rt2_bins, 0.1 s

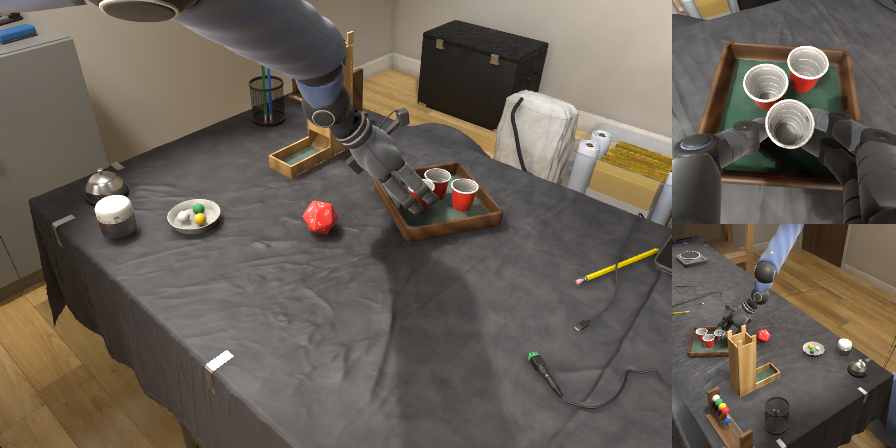R 1008 -524 43, 56 -32 -76, -50 -87 0, 33, tips 0 -25 176, 15 33 178, -15 29 178. Camera 275 -1026 623, 58 56 -60, 69 -72 -1

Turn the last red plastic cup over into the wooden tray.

0 128 128 127 128 128 128 224 128 128 128 128 128 128 128 128 128
